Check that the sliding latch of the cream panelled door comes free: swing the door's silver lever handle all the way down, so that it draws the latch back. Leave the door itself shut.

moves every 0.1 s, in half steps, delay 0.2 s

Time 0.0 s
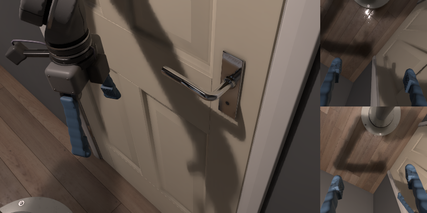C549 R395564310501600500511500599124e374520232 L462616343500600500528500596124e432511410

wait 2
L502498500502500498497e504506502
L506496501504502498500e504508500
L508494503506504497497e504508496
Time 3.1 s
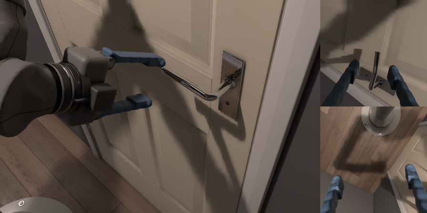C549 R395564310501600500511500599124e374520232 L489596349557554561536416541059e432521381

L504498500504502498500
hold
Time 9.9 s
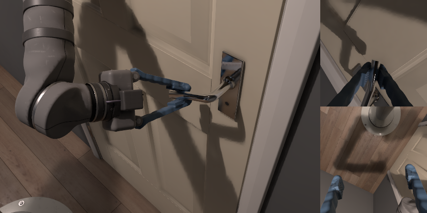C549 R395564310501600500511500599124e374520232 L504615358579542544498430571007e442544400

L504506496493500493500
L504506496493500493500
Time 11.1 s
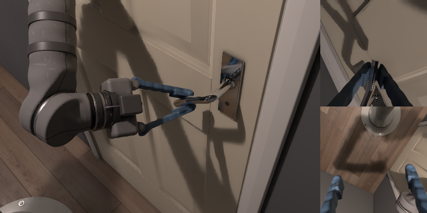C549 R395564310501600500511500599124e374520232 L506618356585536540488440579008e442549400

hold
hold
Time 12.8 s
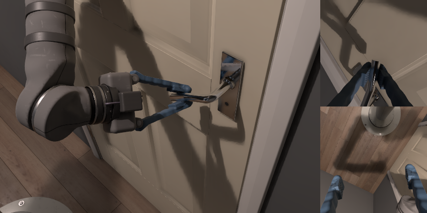C549 R395564310501600500511500599124e374520232 L504616358580541544496431572007e442546401

L495488506513500513500
L497488506511500511500
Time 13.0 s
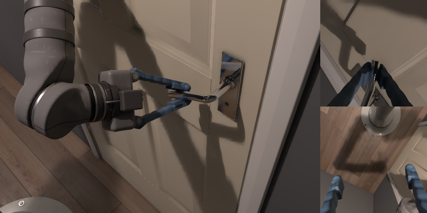C549 R395564310501600500511500599124e374520232 L504615358579542545498429570007e442545401

L496488504511498511500
L496488504511498511500
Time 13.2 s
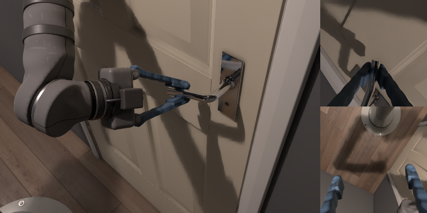C549 R395564310501600500511500599124e374520232 L503614359577544547502425566007e442544400

L496488504511500511500
L496488504511500511500
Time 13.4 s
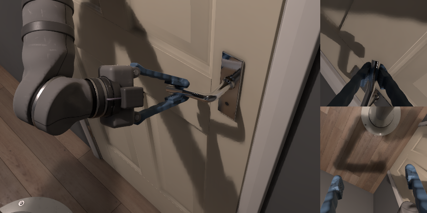C549 R395564310501600500511500599124e374520232 L503613359575545548505423564007e442543400

L496486504511500513500
L498486504511500513500
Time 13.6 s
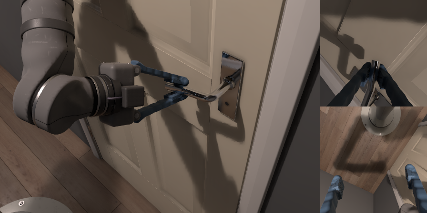C549 R395564310501600500511500599124e374520232 L502612359573546551508420560007e442543400

L498484504511498513500
L498486502511498511500
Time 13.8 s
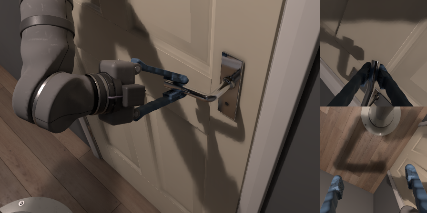C549 R395564310501600500511500599124e374520232 L502610360571547552512419557007e442542399

L496486502511500511500
L496486502511500511500
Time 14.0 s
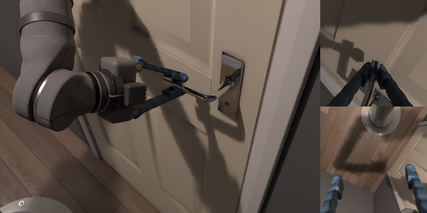C549 R395564310501600500511500599124e374520232 L502609360570548554515417554007e441541399

L498486502511500511500
L500488502511500509500
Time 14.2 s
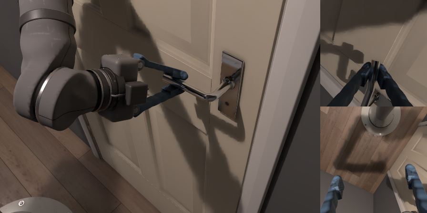C549 R395564310501600500511500599124e374520232 L501608360567548556519416550007e441540398

L500488502509500509500
L500492502507500507500
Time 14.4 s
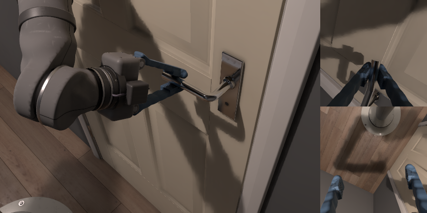C549 R395564310501600500511500599124e374520232 L501607360565549558522414547007e441540397

L500494502506500505500
L500494500504500504500
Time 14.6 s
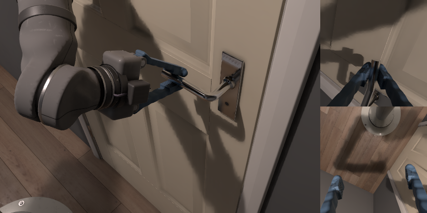C549 R395564310501600500511500599124e374520232 L501606361564549560525414544007e441539396

hold
hold
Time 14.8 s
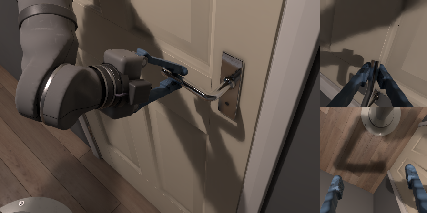C549 R395564310501600500511500599124e374520232 L501605361563549560527413542007e441539395

hold
hold
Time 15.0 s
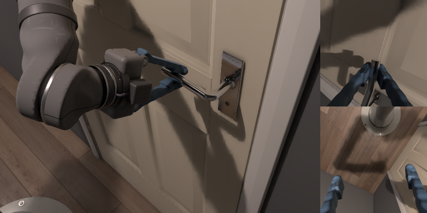C549 R395564310501600500511500599124e374520232 L501605361562549561528413541007e441539395

hold
hold
L500496500
hold
hold
L498496498500500500539
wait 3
L500502500
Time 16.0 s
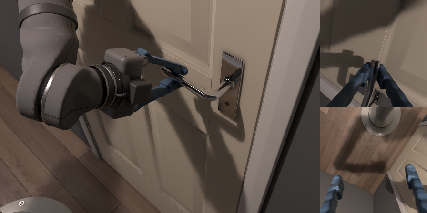C549 R395564310501600500511500599124e374520232 L501605361562549561528413541008e441539395

hold
L498500500
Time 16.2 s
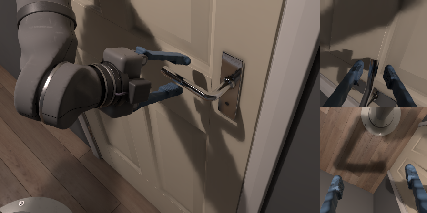C549 R395564310501600500511500599124e374520232 L501604360562549561528413541046e441538395

L496498498
L493494493500500500509
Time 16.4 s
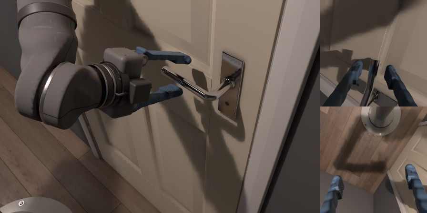C549 R395564310501600500511500599124e374520232 L501604360562549561528413541046e441539395

L485490489
L480486482502500500519
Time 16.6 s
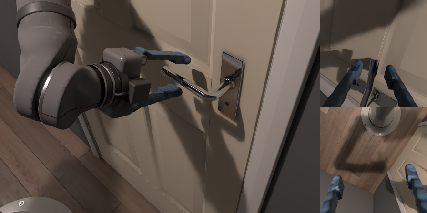C549 R395564310501600500511500599124e374520232 L501604360562549561528413541046e440538395

L474482475
L471478469500498500532
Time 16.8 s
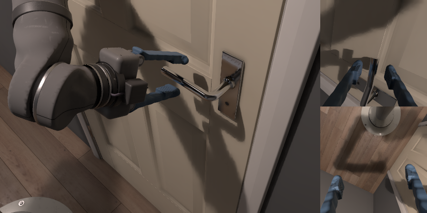C549 R395564310501600500511500599124e374520232 L499603359562549561528413541046e440537394

L467474467
L465472466500500500514
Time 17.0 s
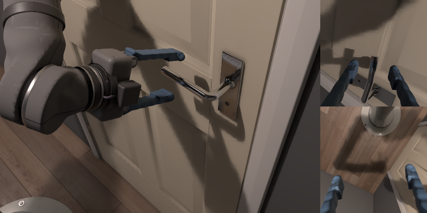C549 R395564310501600500511500599124e374520232 L497601357562549561528413541075e439536392

L463472466
L463472464500500500512
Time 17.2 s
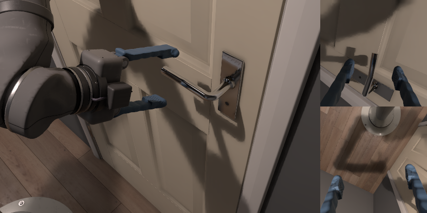C549 R395564310501600500511500599124e374520232 L495599354562549561528413541078e438533389

L463472464
L467472465500498500511
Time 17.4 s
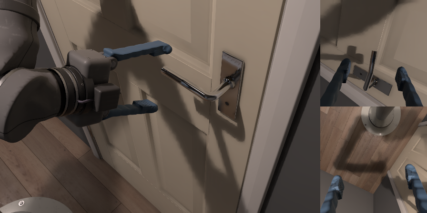C549 R395564310501600500511500599124e374520232 L490596351562549561528413541098e437530386

L471472469
L475476471500500502506
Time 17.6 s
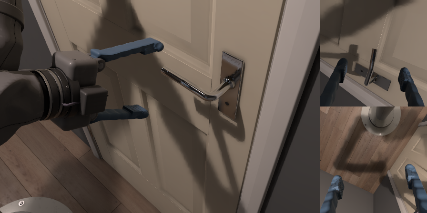C549 R395564310501600500511500599124e374520232 L487594347562549561528413541109e435527383

L478480478
L482484482500500500503
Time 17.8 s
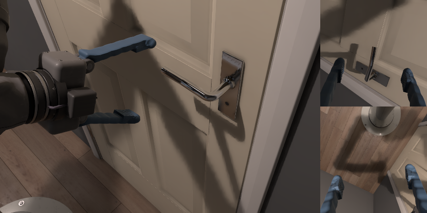C549 R395564310501600500511500599124e374520232 L485592345562549562527413541115e433525380

L485490487
L491494491
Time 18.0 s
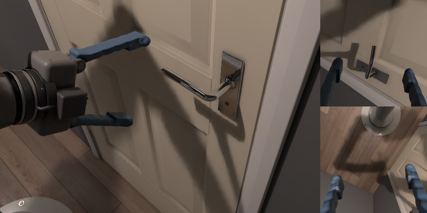C549 R395564310501600500511500599124e374520232 L483590343562549561528413541121e432523378

hold
hold
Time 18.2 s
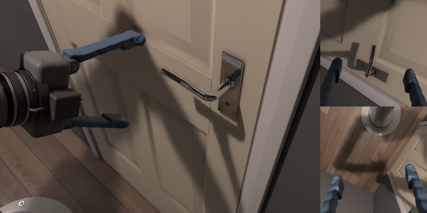C549 R395564310501600500511500599124e374520232 L481589341562549561528413541124e431522377

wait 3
L500502502
hold
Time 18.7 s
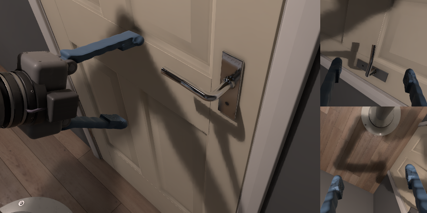C549 R395564310501600500511500599124e374520232 L481588341562549561528413541124e430521376

hold
hold
hold
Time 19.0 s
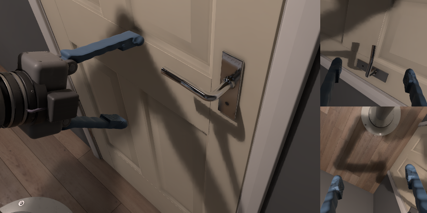C549 R395564310501600500511500599124e374520232 L481589341562549561528413541124e430521376

hold
hold
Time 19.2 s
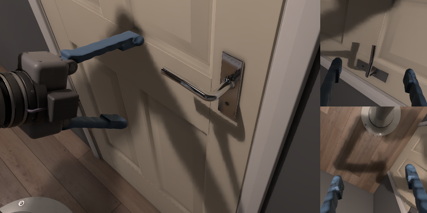C549 R395564310501600500511500599124e374520232 L481589341562549561528413541124e430521376

hold
hold
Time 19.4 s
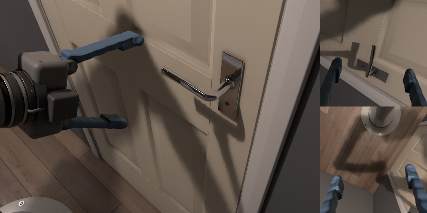C549 R395564310501600500511500599124e374520232 L481589341562549561528413541124e430521377

hold
hold
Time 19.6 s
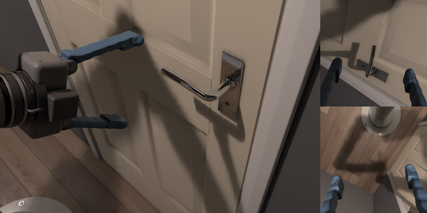C549 R395564310501600500511500599124e374520232 L481589341562549561528413541124e430521377

done
